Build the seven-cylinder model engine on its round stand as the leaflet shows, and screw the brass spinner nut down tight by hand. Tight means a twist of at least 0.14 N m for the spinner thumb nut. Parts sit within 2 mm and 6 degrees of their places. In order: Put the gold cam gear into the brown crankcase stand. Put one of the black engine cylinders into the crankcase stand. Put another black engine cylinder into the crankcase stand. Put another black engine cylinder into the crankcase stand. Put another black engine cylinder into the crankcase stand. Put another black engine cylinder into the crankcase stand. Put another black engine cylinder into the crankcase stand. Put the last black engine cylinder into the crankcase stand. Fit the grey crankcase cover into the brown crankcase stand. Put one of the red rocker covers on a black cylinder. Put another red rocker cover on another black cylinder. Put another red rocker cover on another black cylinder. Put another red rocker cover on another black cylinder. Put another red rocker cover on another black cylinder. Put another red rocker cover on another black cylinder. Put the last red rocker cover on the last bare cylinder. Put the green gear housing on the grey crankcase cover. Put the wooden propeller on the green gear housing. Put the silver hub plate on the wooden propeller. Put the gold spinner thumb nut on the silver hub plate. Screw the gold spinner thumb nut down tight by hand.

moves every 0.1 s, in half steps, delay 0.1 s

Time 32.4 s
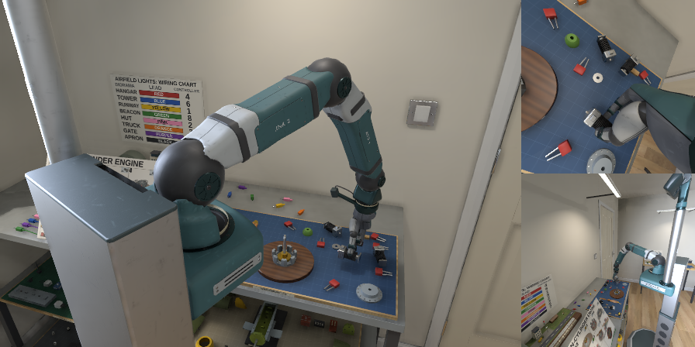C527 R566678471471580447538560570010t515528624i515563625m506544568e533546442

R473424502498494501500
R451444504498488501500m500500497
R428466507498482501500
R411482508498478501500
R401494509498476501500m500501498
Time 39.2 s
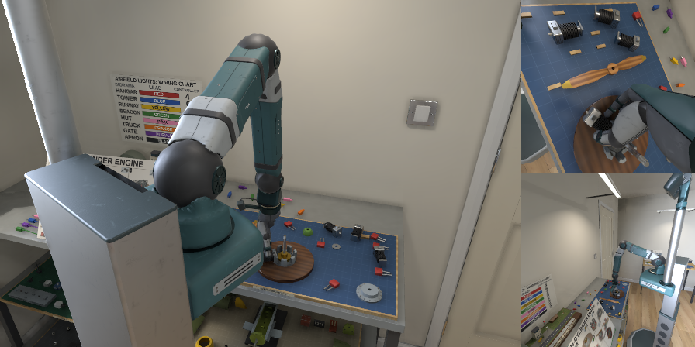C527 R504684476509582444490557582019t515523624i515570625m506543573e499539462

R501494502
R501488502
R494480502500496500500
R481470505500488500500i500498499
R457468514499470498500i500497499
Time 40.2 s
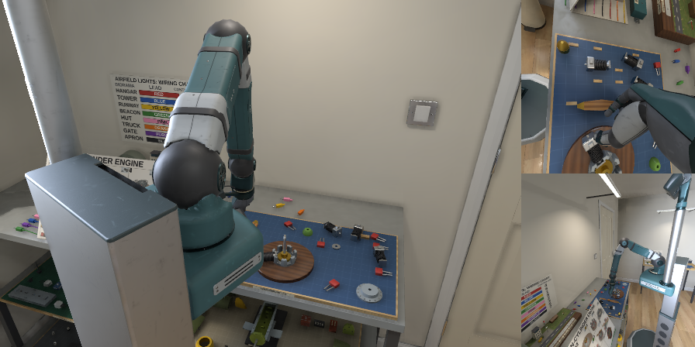C527 R485675484535581453454558567020t515522624i515572625m506544575e480532463

R378504540497420500500
R402510531497436500500
R432514522497456500500
R463516512500476500500
R484512505500488500500
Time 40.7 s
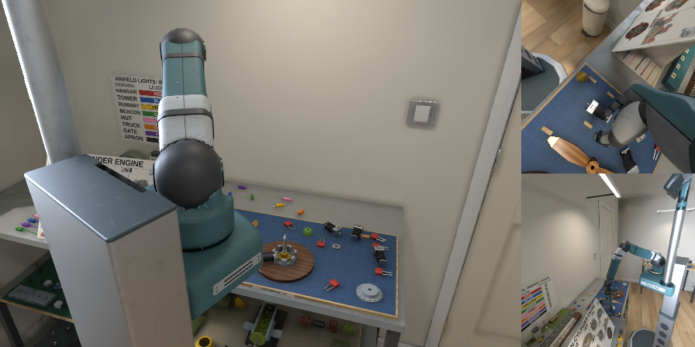C527 R458676494557580481424560525020t515522624i515572625m506544575e458536465

R494506502
hold
hold
hold
R500504497
R501512494
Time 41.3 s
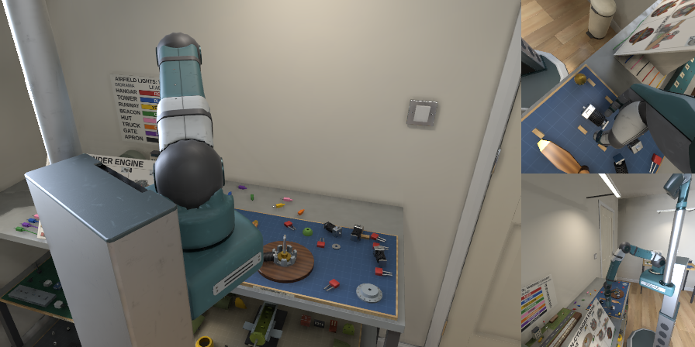C527 R456678495558580484423560521020t515522624i515572625m506544575e456538465

R498522491500498500500
R498530491
R498536491500498500500
R499534496
R499526498
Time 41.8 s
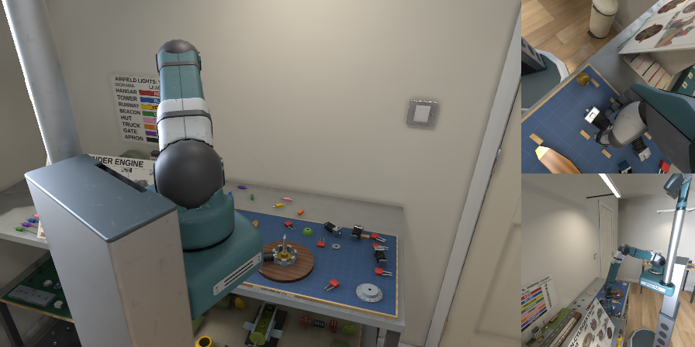C527 R455684493558580484423560520020t515522624i515572625m506544575e455543467

R500516500
hold
R503506497
hold
Ri500503501
Rt500506500i500497501
R505506496500500500500t500502500i500500501
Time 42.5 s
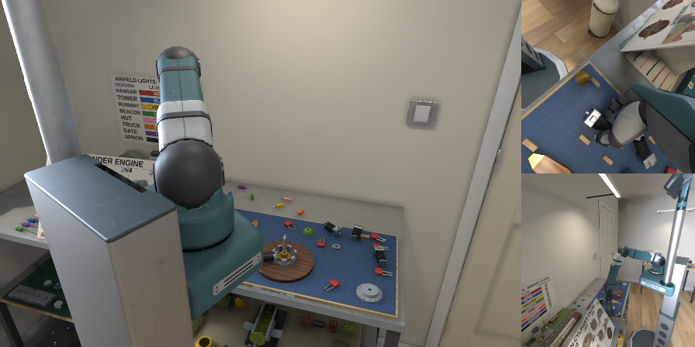C527 R455687493558580485423560520019t515522624i515568625m506544575e454546468

R506508498t501509499i501494499m500500498
Rt501516496i502486496m500500497
Rt502522494i503481494m500500497
R503502497t502520494m500500497
R503500497t502520494m500500497
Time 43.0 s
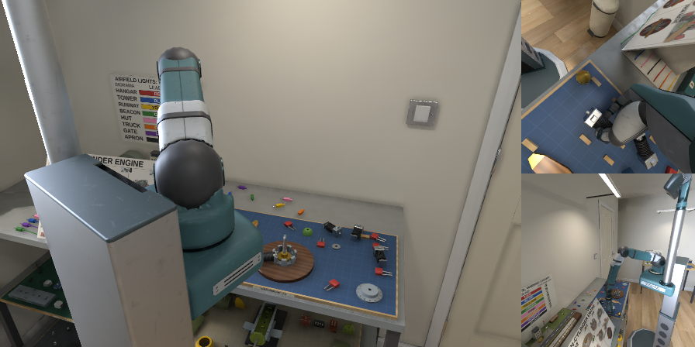C527 R455688493558580485423560520011t515528624i516563624m507544572e455546468

R503496497m500500497
R503486497m500500497
R503468500500502500500m500500497
R506454501500506500500
R520448499500522500500m500500497
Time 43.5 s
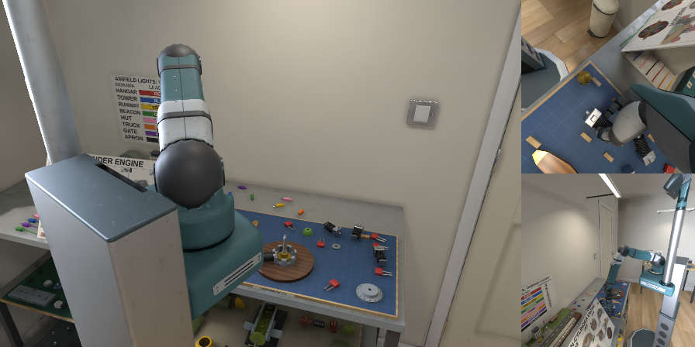C527 R456686493558580485423560520010t515529624i516564625m507544568e455543467

R540450498500542500500
R564462499500568500500m500500497
R586478497500590500500
R601490495498606501500
R610496495498612501500
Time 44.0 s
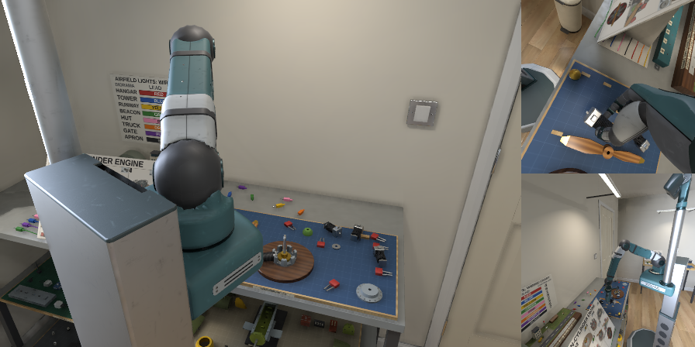C527 R467674492545580461440560553010t515529624i516564625m507544564e466534465

R613498493500616500500
R615500489500618500500
R612500486500616500500
R609502485500610500500
R592506486500594500500
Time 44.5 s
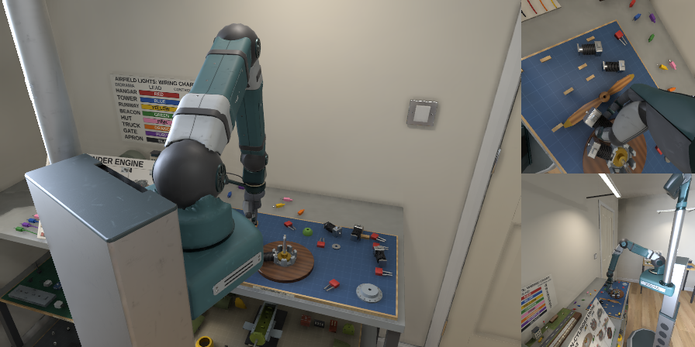C527 R494674488490580440513560579010t515529624i516564625m507544563e490533463

R571510489502574499500
R544512490502546499500
R523512494500524500500
R509508498500510500500
hold
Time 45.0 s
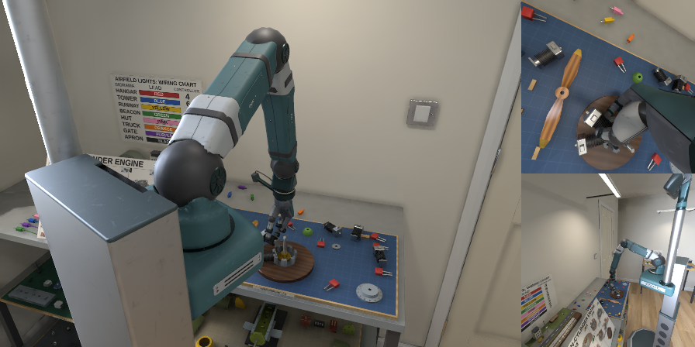C527 R508676486459580456554560559010t515529624i516564625m507544563e503535459

hold
hold
R498504501503498497500
R498508504506498498500
R497510503
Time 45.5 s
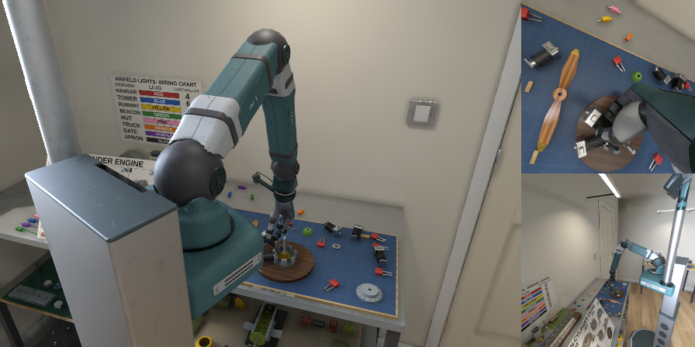C527 R509677486459581457555559559010t515529624i516564625m507544563e504536459

R498510501
R502508499
R504504499500502500500
R503502497
hold
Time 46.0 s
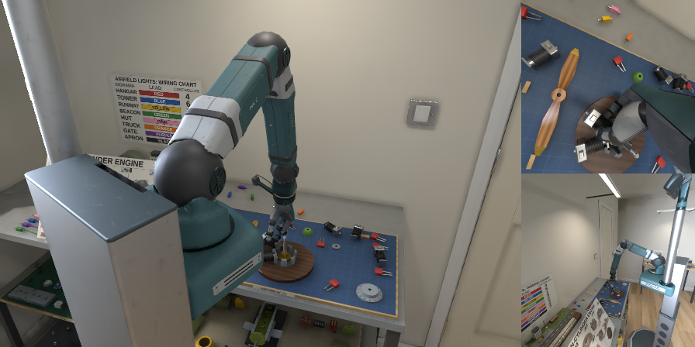C527 R509679486460581458555558560010t515529624i516564625m507544563e504537460

R500502497
hold
hold
R498502501
R498504501
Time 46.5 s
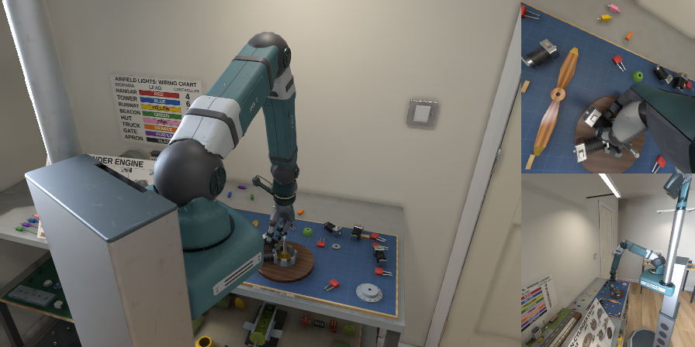C527 R509679486460581458556558559010t515529624i516564625m507544563e504537460

R500506500
hold
Rt503518494m500501499
hold
hold
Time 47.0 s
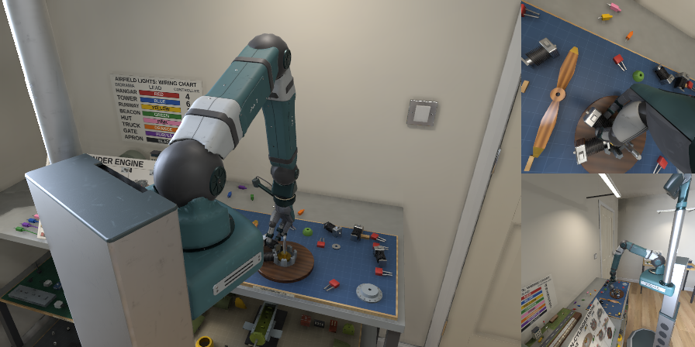C527 R509680486460581458556558559010t516529624i516564625m507545563e504538460

R501504502
R501508502
R500510500
R500510500
R500512500
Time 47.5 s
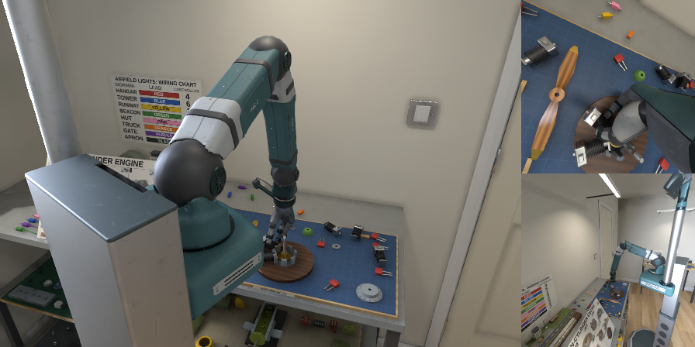C527 R509682486460581458556558559010t516529624i516564625m507545562e504539461

R500512500
R500508500
R500506500
hold
hold
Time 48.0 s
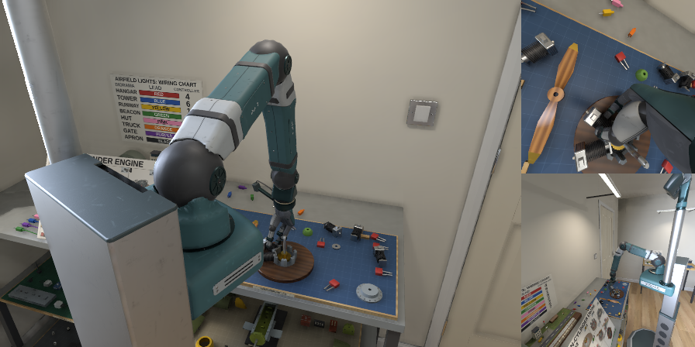C527 R509684486460581458556558559010t516529624i516564625m507545562e505542461

hold
Rt501509498i501490497
Rt500499500i500499500
Rt500498500i500502500
Rt500496500i500504500
Ri500504500
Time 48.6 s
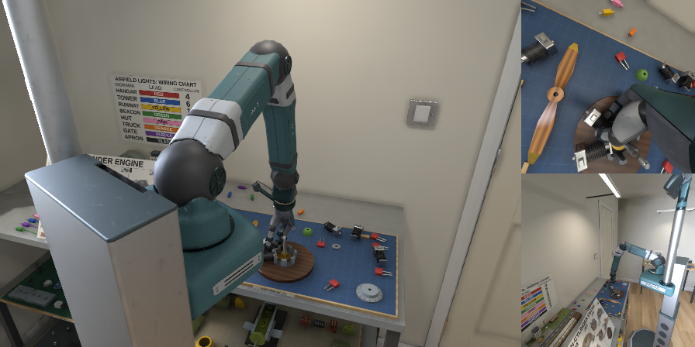C527 R509684486460581458556558560012t516527624i516564625m507545562e505542461

hold
Rm500500501
hold
R500498500i500502500
Ri500503500
R500498500i500502500
R500496500m500499501
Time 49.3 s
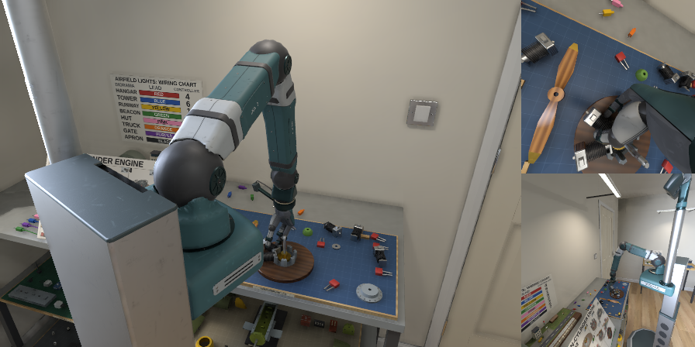C527 R509684486460581458556558559017t516524624i516569625m507545563e505541461

hold
Rt500499500m500499505
R500496500t499499500i499501500m500500506
R500488500m500500506
R507480502m500500506
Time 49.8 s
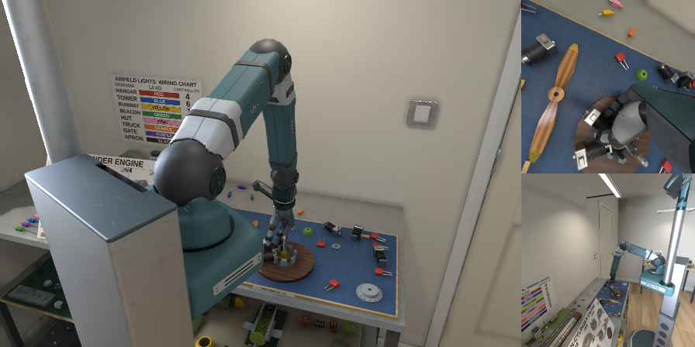C527 R509683486460581458556558559018t516524624i516570625m507544568e505541461

R515472506500502500500
R533470515500506500500
R553470527500508500500
R579476539498510501500m499500501
R602486549498512501500
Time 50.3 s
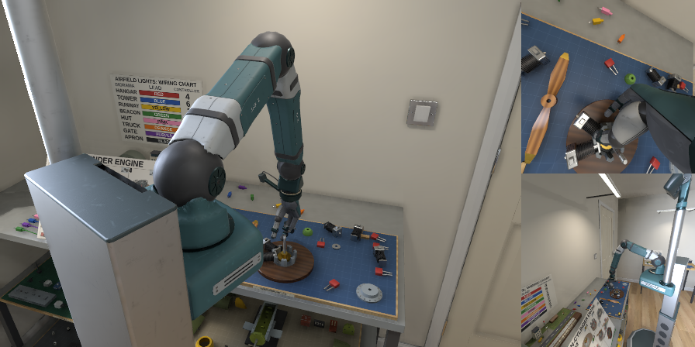C527 R515677489458582460558558558019t515523624i515570625m507544573e507537458

R618494556498512501500t500499500
R622496558498512501500
R621498559498510501500
R615502556500508500500
R601506551500506500500
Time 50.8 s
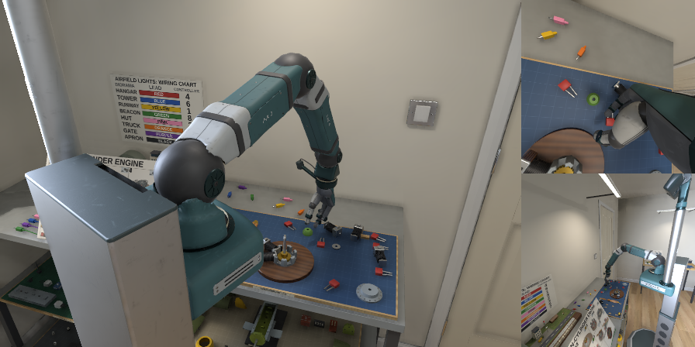C527 R543674503453580462562560550019t515523624i515571625m506543574e519550456

R583510541500506500500
R557514528
R531514516
R514510507
hold
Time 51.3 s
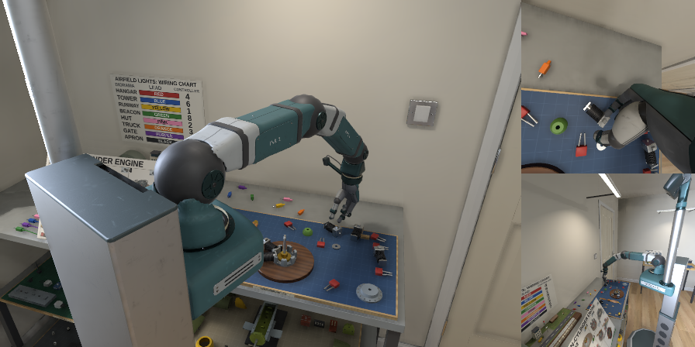C527 R562677512451579464564561547019t515523624i515571625m506543574e525571455

R501502502
hold
hold
R497504503
R495510507
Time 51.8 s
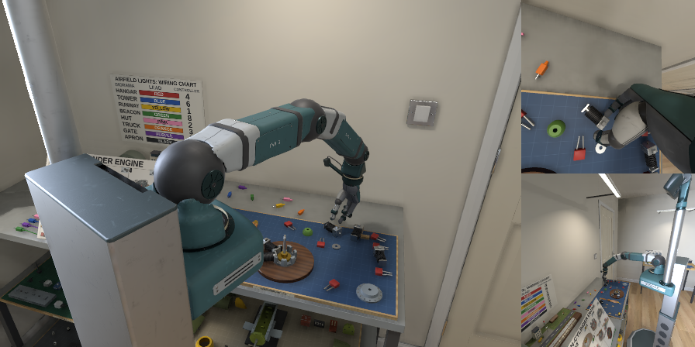C527 R562678513452580464564560547019t515523624i515571625m506543574e525572455

R492522512500498500500
R490530516
R490536513500498500500
R494534508500498500500
R497528503
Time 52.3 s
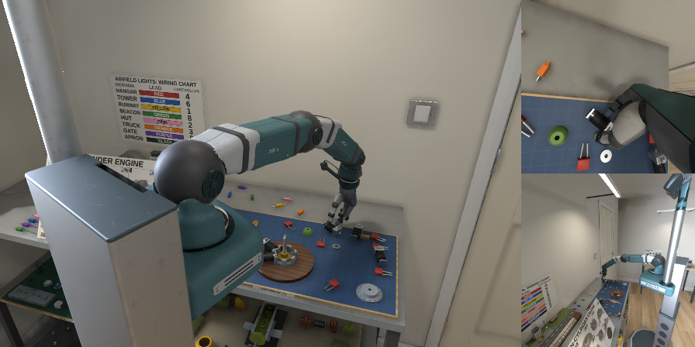C527 R561683515452580463563560548019t515523624i515571625m506543574e523581456

R501520502
R500510500
Ri500502501
R499504498500500500500i500504501
hold
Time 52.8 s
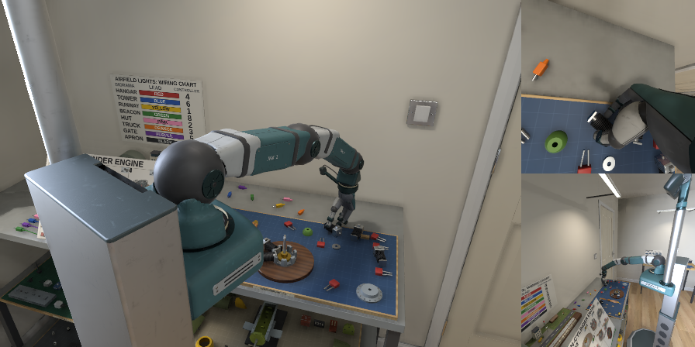C527 R561687516452580463563560549018t515523624i515568624m506543574e522587455

Rt500505500i499498501
R496506498t500501500i499501501
Rt500508499i500495499m500500499
Rt501515496i502487496m501500497
Rt502521494i503482494
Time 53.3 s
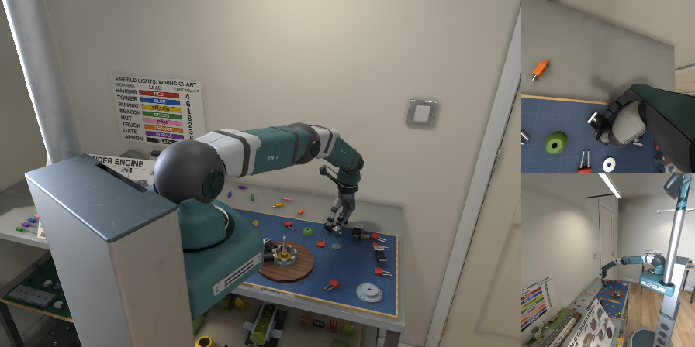C527 R561687516453580464564560549014t515526624i515566625m506543574e522586455

Rm500500497
Rm500500497
R499496498m500500497
R499484498m500500497
R499462498m500500497
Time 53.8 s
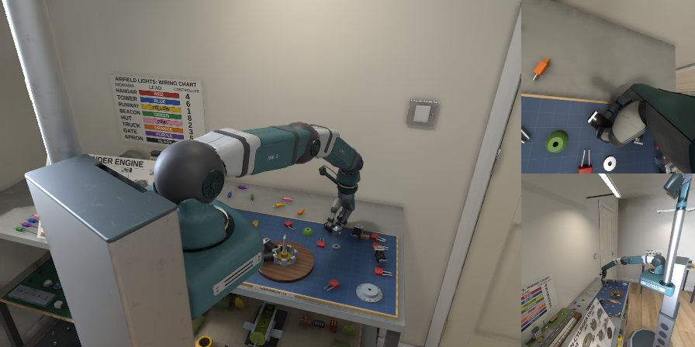C527 R560687516452580463563560549010t515529623i516563624m507544569e522586456

R500440500
R500420500m500500497
R499408498
R494406489500506500500
R485416479500514500500m500501498
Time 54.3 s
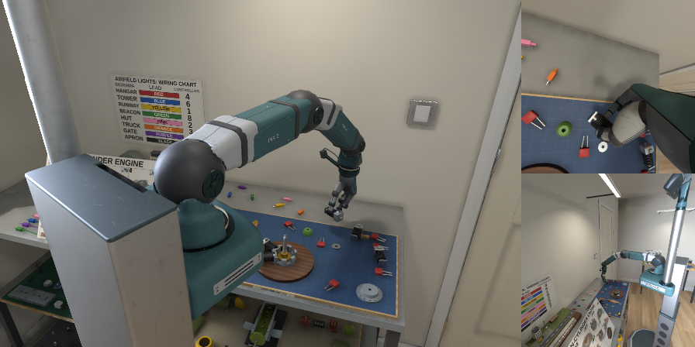C527 R560670516452580464564560549010t515529623i516564624m507544565e523567457

R468440461498526501500
R452462444498536501500
R438482427498546501500
R431492419498552501500
R426500413498554501500
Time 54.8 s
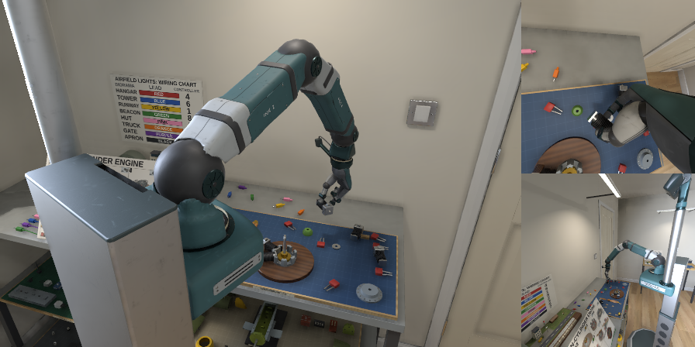C527 R548658503444580480575560528010t515529623i516564624m507545563e520540452

R425500414498554501500
R425500414498554501500
R425500414498554501500
R423502413498552501500
R423502416498552501500
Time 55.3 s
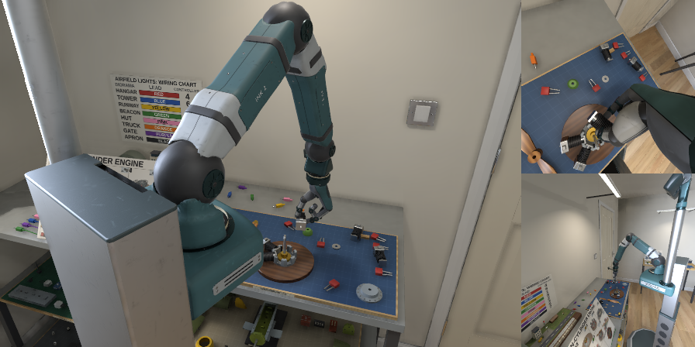C527 R529658483441580508579560490010t515529623i516564624m507545563e513522445

R427506420498548501500
R435516430500542500500
R450536445500530500500
R467554463498520501500
R482568481498510501500
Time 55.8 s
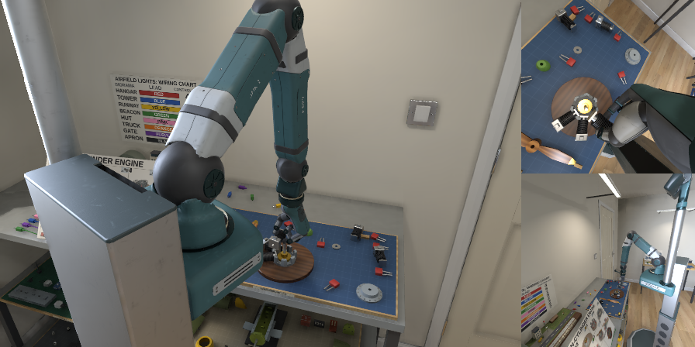C527 R513663466447580529571560463010t515529623i516563624m507545563e509517443

R492570494498504501500
R499556498
R502536499
R502516499
hold
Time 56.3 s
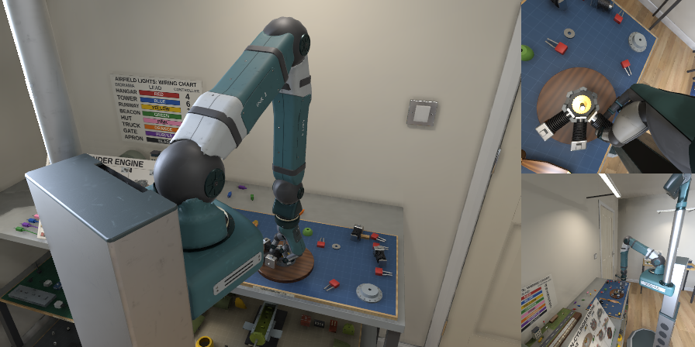C527 R512677464448580530569560460010t515529623i516563624m507545563e513529450

hold
R502504499
R503508497498500501500
R503510497
R502508499
R500506500
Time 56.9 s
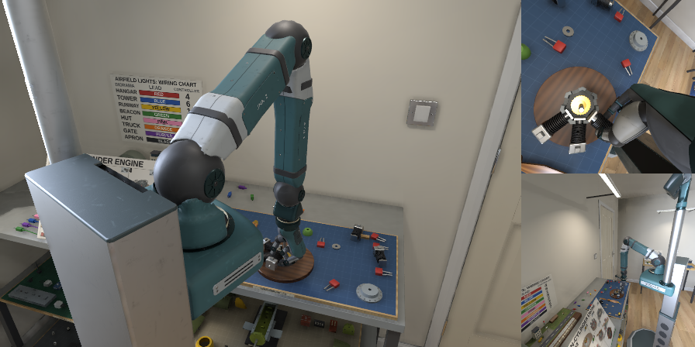C527 R512678464447580529569560459010t515529623i516563624m507545563e514531451

R500506500
R501506502
R501504502
R501502502
hold
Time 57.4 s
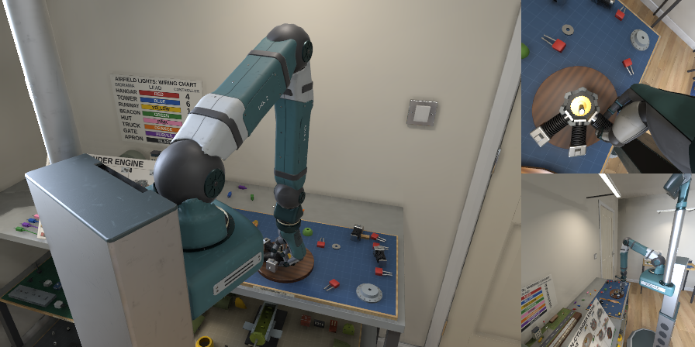C527 R512680464447580529569560459010t515529623i516563624m507545563e514533451

R501502502
hold
hold
R500502500
R500504500t503517495
R500506500
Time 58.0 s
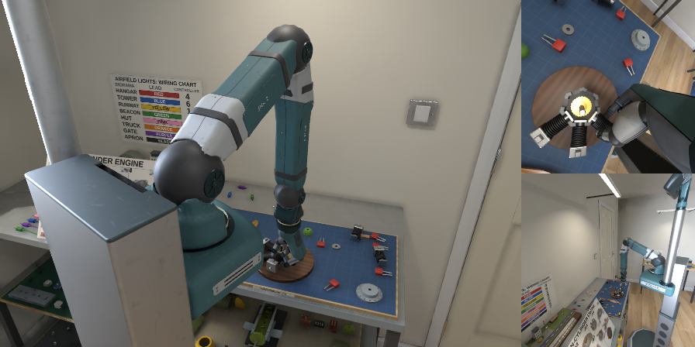C527 R513680464447580529569560459010t515529623i516563624m507545563e514533452

hold
hold
hold
R500504500
R500508500
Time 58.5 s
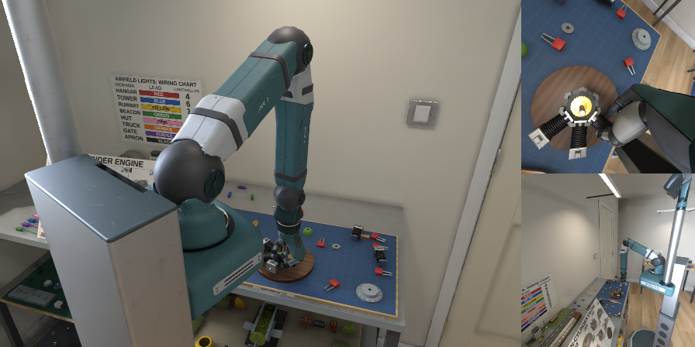C527 R512681464447580529569560459010t516529623i516564624m507545563e515534452

R500510500
R500512500
R500512500
R500510500
R500508500
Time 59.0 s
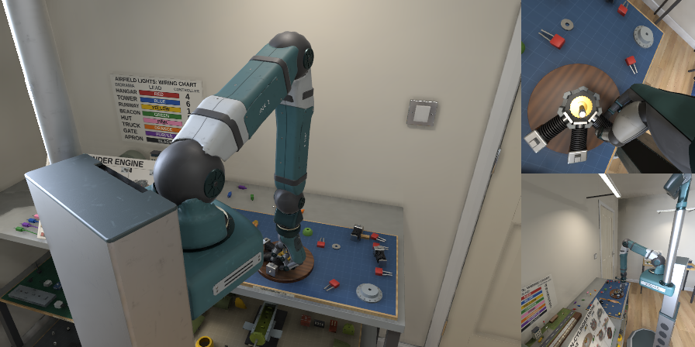C527 R512684464447580529569560459010t515529623i516564624m507545563e515536453

R500506500
hold
R500504500
hold
R500504500
Rt503514496i502489497
R500500500t501505499i500496499
R500498500t500499500i500501500
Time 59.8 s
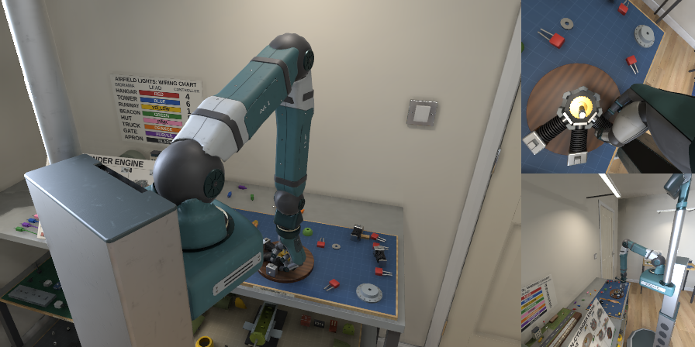C527 R513685464447580530569560460011t515528624i516562624m507545563e516537453

R500496500t500497500i500503500
R500496500i500503500
R500496500
R500496500
R500496500t500498500i500501500m500499504
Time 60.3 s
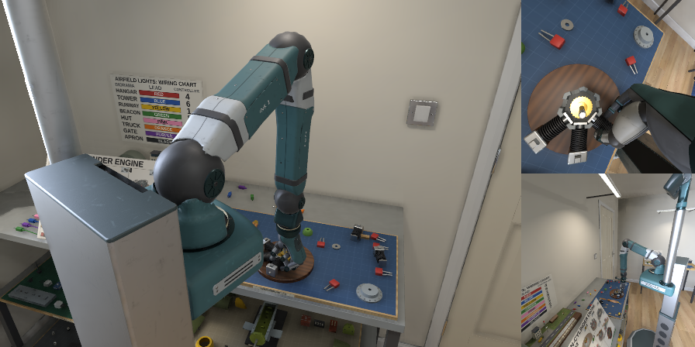C527 R513684464447580529569560459015t515525624i516566624m507545563e515536453

R500496500i500503501m500498507
R500492500m500499509
R500484500i499503501
R497472503m500501504
R489462509
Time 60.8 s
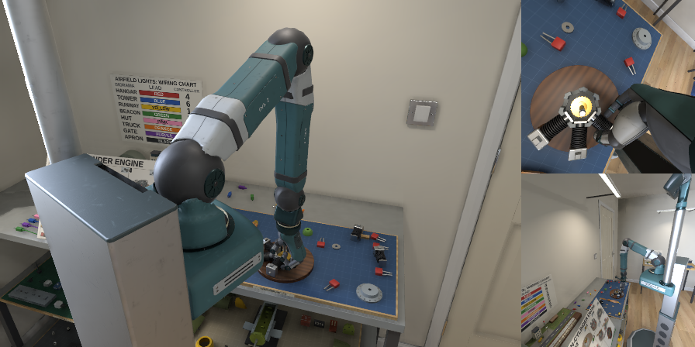C527 R513681464447580529569560459018t515523624i515570625m507543572e515534452

R472460526500498500500m500500502
R454466545
R432478566
R415490582500500500500
R403498593502502499500
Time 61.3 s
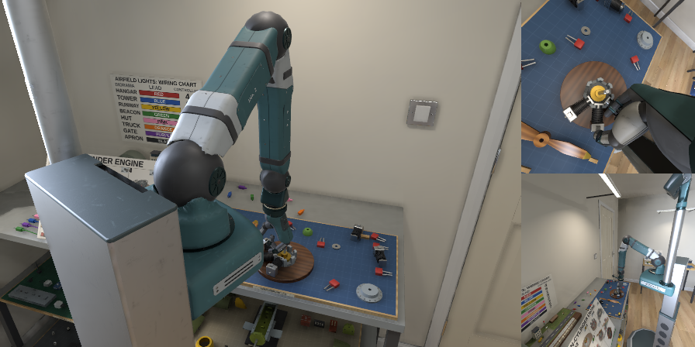C527 R501673475447580529569560460019t515523624i515570625m507543574e504527454

R398502596502506499500
R396502598502508499500
R396502598500510500500
R400504595502512499500
R403506590502514499500
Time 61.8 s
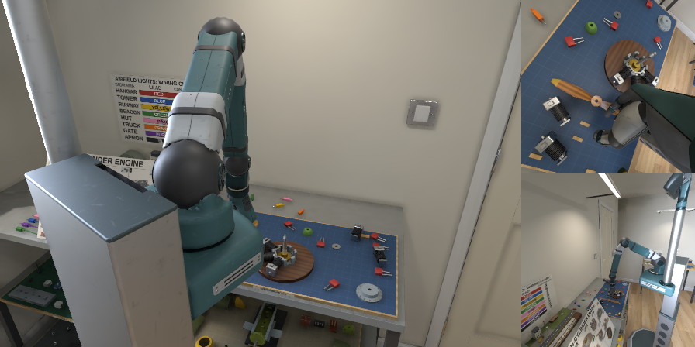C527 R475674500450580532567560456019t515523624i515570625m507543574e480530463

R419510574503514500500
R437516559503510500500
R462518536500506500500
R481514518500504500500
R495508507
